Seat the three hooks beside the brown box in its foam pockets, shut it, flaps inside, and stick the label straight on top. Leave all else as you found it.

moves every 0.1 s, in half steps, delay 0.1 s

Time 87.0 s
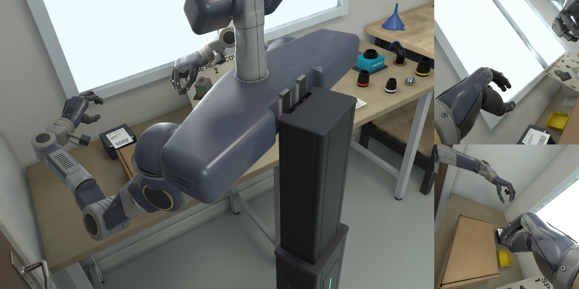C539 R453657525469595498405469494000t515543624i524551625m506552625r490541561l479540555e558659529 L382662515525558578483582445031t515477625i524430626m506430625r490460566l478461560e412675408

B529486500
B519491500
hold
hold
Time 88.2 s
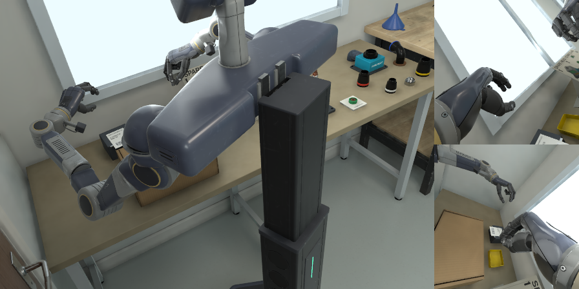C539 R447656538469595498405469494000t515543624i524551625m506552625r490541561l479540555e551659542 L375662529525558578483582445031t515477625i524430625m506430625r490460566l478461560e405675421

hold
R498506499e497506501 L500506500e498504504
R501518498e497518501 L501518498e498516504
R501530498e497532501 L502530496e499530502
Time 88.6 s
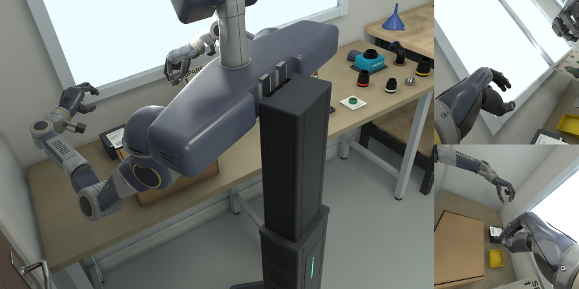C539 R447657537469595498405469494000t515543624i524551625m506552625r490541561l479540555e551659542 L375662528525558578483582445031t515477625i524430626m506430625r490460566l478461560e405676421

R502540496e498540499 L502540496e499538502
R502550496e499548497 L502548496e501542503
R501548498e499548497 L501548498e501542503
R501542498e497542501 L501542498e498540504
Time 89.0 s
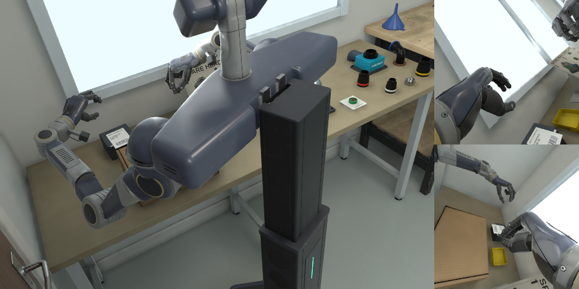C539 R447666537469595498405469494000t515543624i524551625m506552625r490541561l479540555e552668542 L376671528525558578483582445031t515477625i524430625m506430625r490460566l478461560e405684421

R501542498e497542501 L501540498e499540502
R502540496e497542501 L502540496e499540502
R502538496e497540501 L502540496e499538502
R499536497e496536503 L502534496e499536502
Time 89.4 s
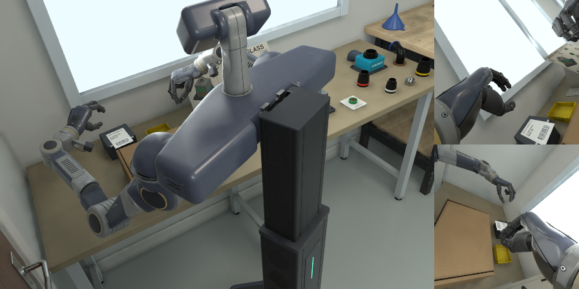C539 R447676538469595498405469494000t515543624i524551625m506552625r490541561l479540555e552678542 L376681528525558578483582445031t515477625i524430626m506430625r490460566l478461560e405693421

R499536497e496536503 L501534498e498536504
R501538498e497538501 L499538497e498538504
R502538496e497540501 L499540497e499538502
R502538496e497540501 L502538496e499538502
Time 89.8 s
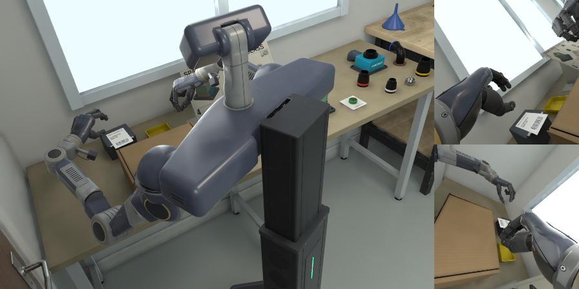C539 R447684537469595498405469494000t515543624i524551625m506552625r490541561l479540555e552687542 L375690528525558578483582445031t515477625i524430626m506430625r490460566l478461560e405702421

R501538498e497538501 L502536496e499538502
R501532498e497534505 L502532496e497536501
R501522498e495526509 L501522498e495530502
L501508498
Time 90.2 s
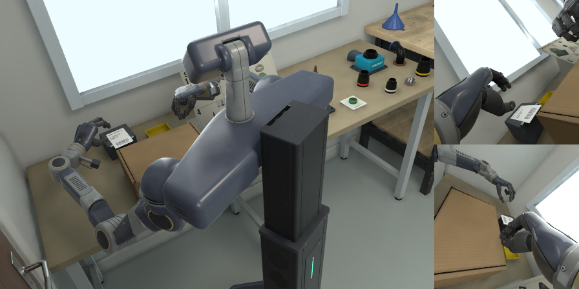C539 R447693537469595498405469494000t515543624i524551625m506552625r490541561l479540555e551695542 L376698528525558578483582445031t515477625i524430625m506430625r490460566l478461560e405711421

hold
hold
hold
hold
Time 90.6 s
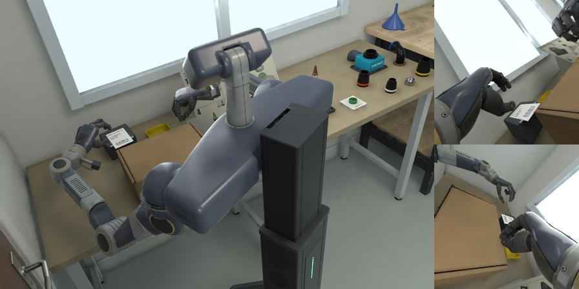C539 R447694537469595498405469494000t515543624i524551625m506552625r490541561l479540555e551696543 L376699528525557578483582445031t515477625i524430625m506430625r490460566l478461560e405713421

L500514500
L501528503
L503538504
L501540503
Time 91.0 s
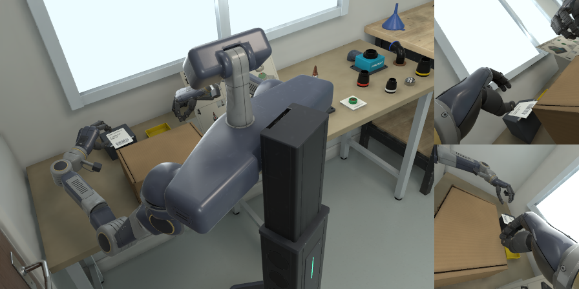C539 R447694538469595498405469494000t515543624i524551625m506552625r490541561l479540555e551697542 L376703529525558578483582445031t515477625i524430626m506430625r490460566l478461560e406714422

L503540504
L503542504500502500500
L502544505
L502542505
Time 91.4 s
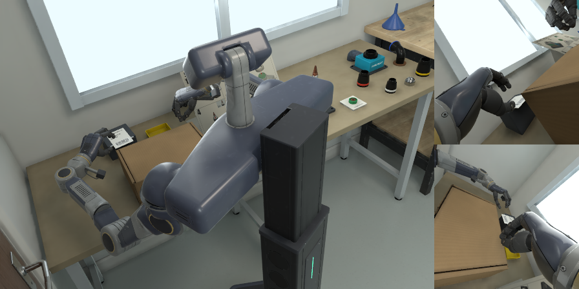C539 R447694537469595498405469494000t515543624i524551625m506552625r490541561l479540555e551697542 L376713530526557578483582445031t515477625i524430626m506430625r490460566l478461560e408715423

L506540510
L508534515
L510522525
L512510533
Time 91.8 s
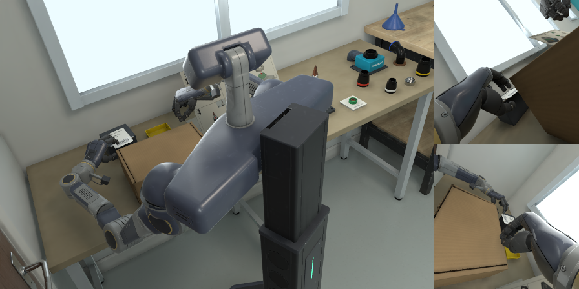C539 R447694537469595498405469494000t515543624i524551625m506552625r490541561l479540555e551697542 L377721533526557578483582445031t515477625i524430626m506430625r490460566l478461560e409715426

L512502533
L510498528
L506498514
hold
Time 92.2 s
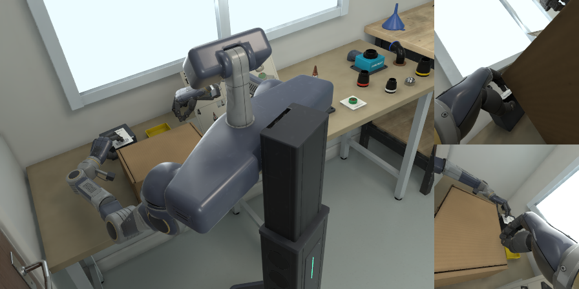C539 R447694538469595498405469494000t515543624i524551625m506552625r490541561l479540555e551697542 L379722541526558578482582445031t515477625i524430626m506430625r490460566l478461560e410712432

hold
Lt500495500i500505500m500504500
Lt500494500m500505500
Lt500494500i500506500m500505500
Lt500495500i500506500m500505500
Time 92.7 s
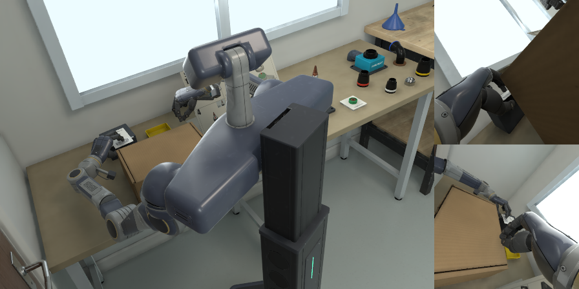C539 R447694538469595498405469494000t515543624i524551625m506552625r490541561l479540555e551697542 L379722541526558578482582445025t515473625i524434626m506433625r490460566l478461560e410712432

Lt500495500i500506500m500505500
Lt500495500i500506500m500505500
Lt500495500i500506500m500505500
Lt500495500i500506500m500505500
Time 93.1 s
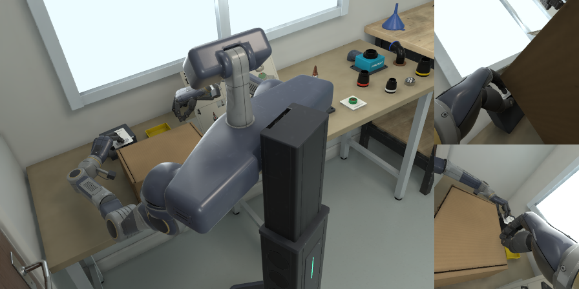C539 R447694538469595498405469494000t515543624i524551625m506552625r490541561l479540555e551697542 L379722541526558578482582445012t515467625i524440626m506439625r490460566l478461560e410712432

Lt500495500i500506500m500505500
Lt500494500i500501500m500506500
Lt500494500i500500499m500501500
Lt500496498i499505498m500502498
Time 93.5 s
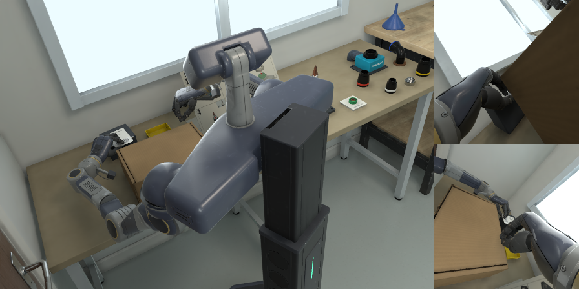C539 R447694537469595498405469494000t515543624i524551625m506552625r490541561l479540555e551697542 L379722541526557578483582445002t515462625i524445626m506443626r490460566l478461560e410712432

Lt500492497i498508498m500505497r500500498l500500498
Lt500493496m499508496r500500497l501500497
Lt501491497i498508498m499508497
Lt501489496i499508497r500500497l501499497
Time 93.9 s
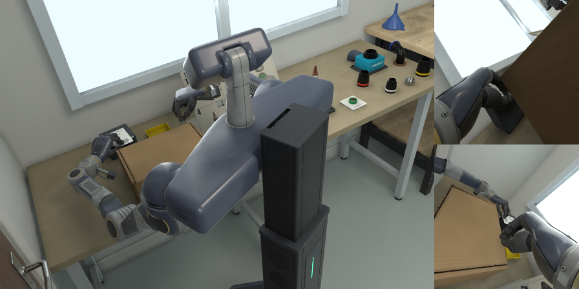C539 R447694538469595498405469494000t515543624i524551625m506552625r490541561l479540555e551697542 L379722541526557578482582445000t515460624i524446626m507444625r490460564l478461558e410712432

Lt502487495m500507497r500500497
Lt502486495l500500498
Li498508497m500508496r500500497l500500498
L502498496l500500498
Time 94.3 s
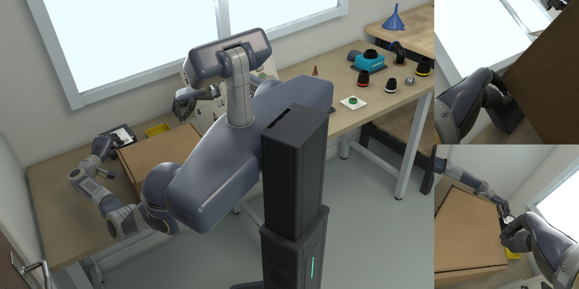C539 R447694538469595498405469494000t515543624i524551625m506552625r490541561l479540555e551697542 L379722541526557578483582446000t515460624i524447626m507445625r490460561l479460555e410712432

L503482495
L504462493r500499498l500499498
L505444489499498497500t502489496i498506498m499505498r500499498e489502481
L507434486498498495500t501492497i499504498m499504498
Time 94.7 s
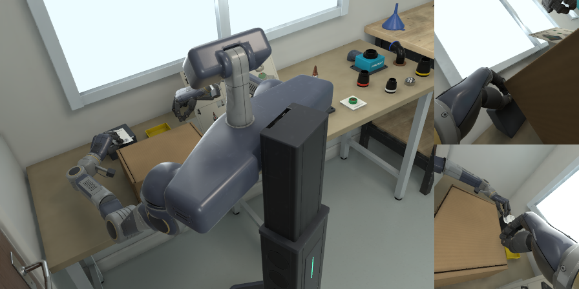C539 R447694538469595498405469494000t515543624i524551625m506552625r490541561l479540555e551697542 L379718541526558578483582445000t515458624i524449625m507446625r490460559l479460553e409712431

L508432484497498487500i499503499r499499498l500499499
L509434482495496479500
L508440484492496471500r500499499
L508448484492494467500
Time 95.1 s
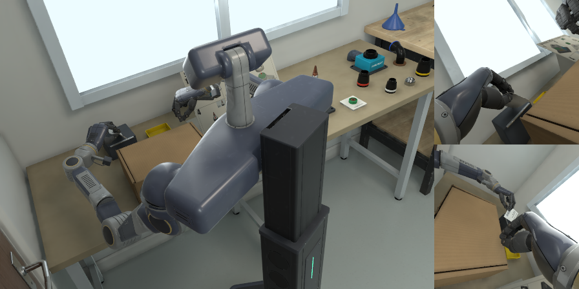C539 R447694537469595498405469494000t515543624i524551625m506552625r490541561l479540555e551697542 L381704538529557577492581442000t515458624i524449625m506447624r490458556l478459551e408713426

L508454484491494466500t502491497i498505498r500498499
L507460486491494466500
L507462486493494465500
L507468486495494466500t502490497
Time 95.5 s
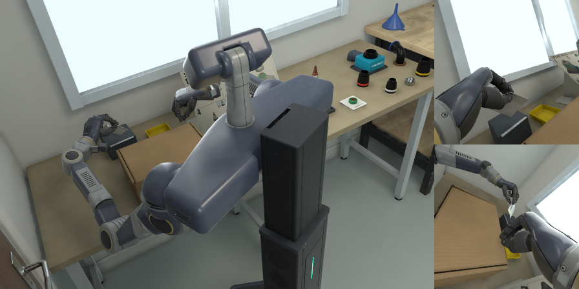C539 R447694537469595498405469494000t515543624i524551625m506552625r490541561l479540555e551697542 L383693535540554574514576437000t515458624i524449625m506447624r490457556l478458551e406714423

L505472487497494471500e494502486
L505480491498496479500t502490496i499506498
L503488495499498488500t502490496
L502496496
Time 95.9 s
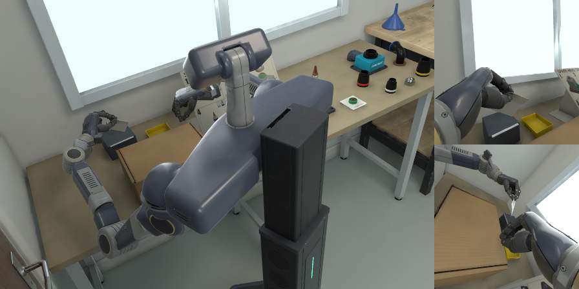C539 R447694537469595498405469494000t515543624i524551625m506552625r490541561l479540555e551697543 L384687533548547574533569435000t515458624i524449626m506446625r490457555l478458551e406715420

Lt502489496m499505498
hold
L505498496
L518494491499498497500t502488495i498506497
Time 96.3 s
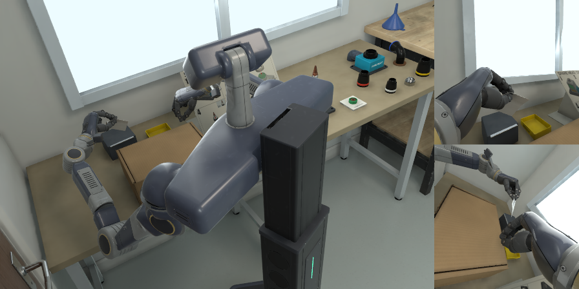C539 R447694538469595498405469494000t515543624i524551625m506552625r490541561l479540555e551697543 L384687533549546574534568435000t515458624i524449626m506447625r490457555l478458551e406715419

L534490486499494493500
L551488479500490491500
L563486474500488491500
L568486472500488491500
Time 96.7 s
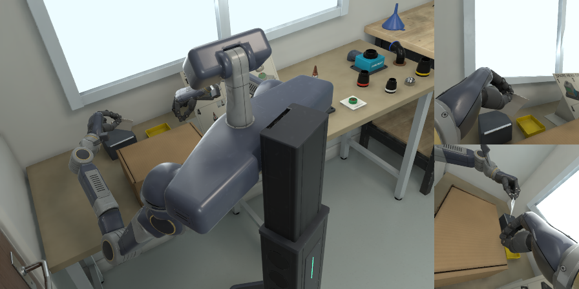C539 R447694538469595498405469494000t515543624i524551625m506552625r490541561l479540555e551697543 L391685530547544576540566437000t515458623i524449625m506447625r490457555l478458551e409719416

L570488473501490489500
L570490473501490489500
L568494472501488489500
L568498472501488489500
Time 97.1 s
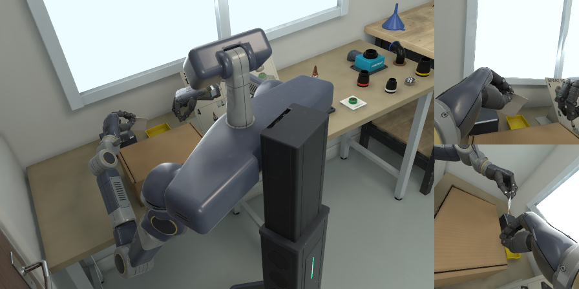C539 R447694537469595498405469494000t515543624i524551625m506552625r490541561l479540555e551697543 L406683525543541580550563441000t515457623i524449625m506447625r490457555l478458551e418727410

L569502470501490489500
L564514468500492491500
L556526466501492494500
L543540464500494496500
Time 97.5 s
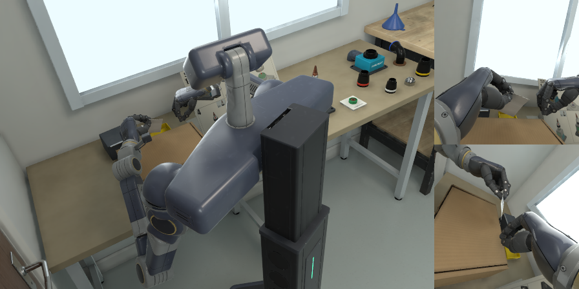C539 R447694538469595498405469494000t515543624i524551625m506552625r490541561l479540555e551697543 L421684518539537584560559446000t515457623i524449625m506447625r490457555l478458551e432734406

L532548465
L519546472501500498500
L514540478t503489496i498508497
L510536480m500506497
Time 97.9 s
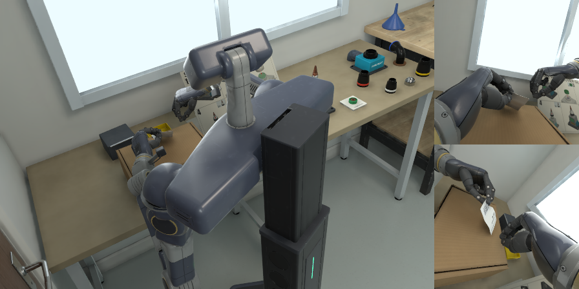C539 R447694537469595498405469494000t515543624i524551625m506552625r490541561l479540555e551697543 L428693512538536586563558448000t514458623i524448625m506446625r490457555l478458551e451739398

L509532482t502490497i498506498m500506497
L507532486
L504528488
L502516492t502490496
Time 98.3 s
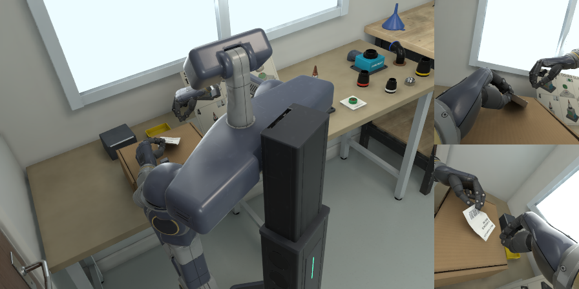C539 R447694538469595498405469494000t515543624i524551625m506552625r490541561l479540555e551697543 L430701508538535586563558448000t514456623i524449625m506446625r490457555l478458551e462739394

hold
hold
hold
hold
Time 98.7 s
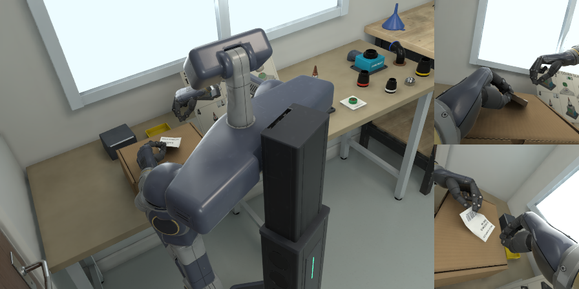C539 R447694538469595498405469494000t515543624i524551625m506552625r490541561l479540555e551697543 L430703508538535585563558448000t514457623i523449625m506446625r490457555l478458551e465738394

hold
hold
hold
Le492500494
hold
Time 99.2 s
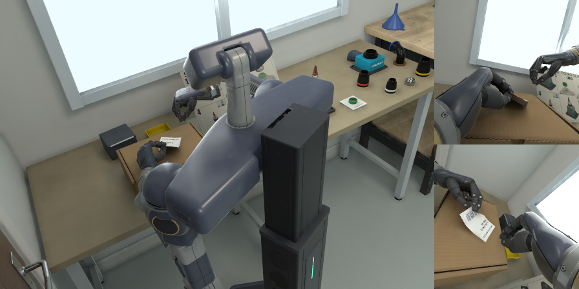C539 R447694538469595498405469494000t515543624i524551625m506552625r490541561l479540555e551697543 L430703508538536585563558448000t514457623i523449625m506446625r490457555l478458551e465738394

L502500496
hold
Le491500495
hold
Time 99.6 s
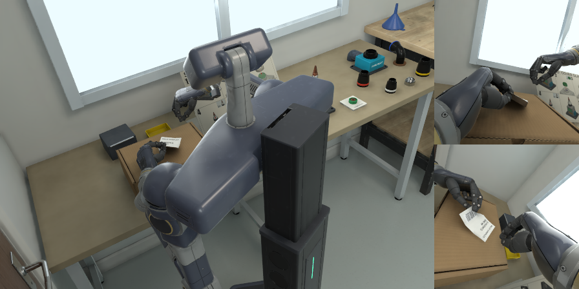C539 R447694538469595498405469494000t515543624i524551625m506552625r490541561l479540555e551697543 L430703507538536585563558448000t514456623i523450625m506446625r490457555l478458551e464738393

L503498499
hold
L502500496500492500500e499500488
L503500495500484500500e503498477
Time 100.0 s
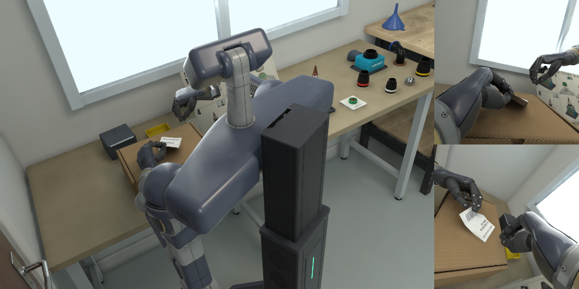C539 R447694538469595498405469494000t515543624i524551625m506552625r490541561l479540555e551697543 L430703508538536585563558448000t514456623i523450625m506446625r490457555l478458551e463738392

L506500492499478497500
L505498491499474497500
L508498493501476498500
L505498494503476499500e524496488
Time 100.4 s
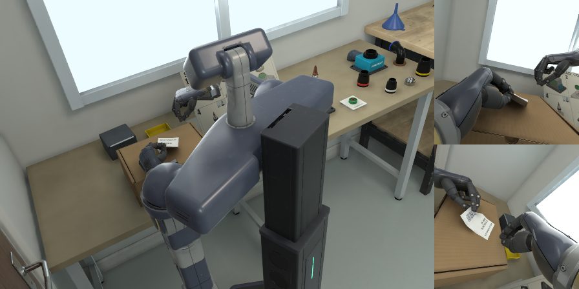C539 R447694537469595498405469494000t515543624i524551625m506552625r490541561l479540555e551697543 L431704507523536591572556460000t514456623i523450625m506446625r490457555l478458551e465737386

L505500494501476498500e536494496
L505500494501476498500
L507500495501474498500
L507500495501474498500
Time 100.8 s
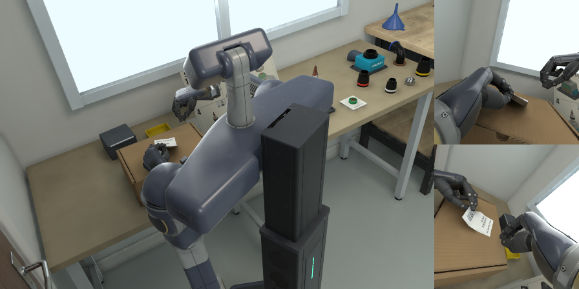C539 R447694538469595498405469494000t515543624i524551625m506552625r490541561l479540555e551697543 L431704506509535593578556472000t514456623i523450625m506446625r490457555l478458551e471736385

L505496494501476498500
L505498494501478498500
L505498496503484499500
hold
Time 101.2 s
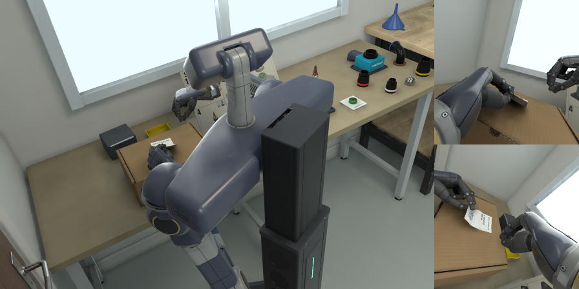C539 R447694538469595498405469494000t515543624i524551625m506552625r490541561l479540555e551697543 L431704505492535593583554487000t514456623i523450625m506446625r490457555l478458551e487732388

hold
L499498497500500500500
L499498497
hold
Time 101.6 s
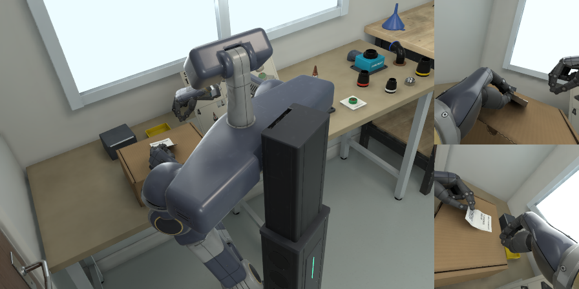C539 R447694538469595498405469494000t515543624i524551625m506552625r490541561l479540555e551697543 L432703505489534593583554490000t514456623i523450625m506446625r490457555l478458551e492730390

R495502493
R481506488 L500500496499500497500
R471510483 L497500496499500493500
R462512478 L497498496499498493500
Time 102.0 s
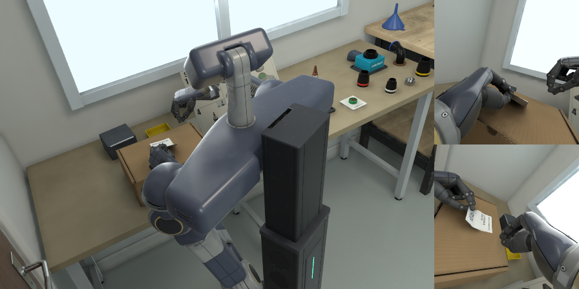C539 R445695537469595498405469494000t515543624i524551625m506552625r490541561l479540555e549697543 L432703505489534593584553490000t514456623i523450625m506446625r490457555l478458551e491730390

R458514476 L499498497499498493500
R458514476 L499500497499500493500
R463512481 L499500497501500494500
R469510482e473494509 L499498497500498496500
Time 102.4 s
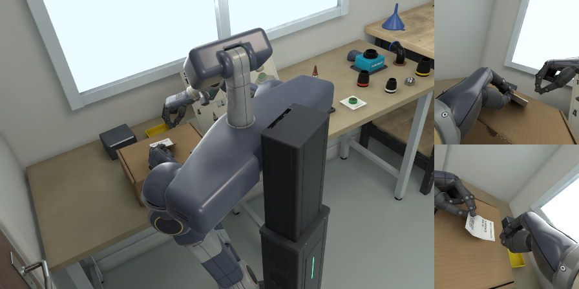C539 R436698532469595498405469494000t515543624i524551625m506552625r490541561l479540555e542697546 L431704505491536593587548490000t514456623i523450625m506446625r490457555l478458551e489731390

R480506487 L499498497499500497500
R492502494
L502498496501500498500
hold
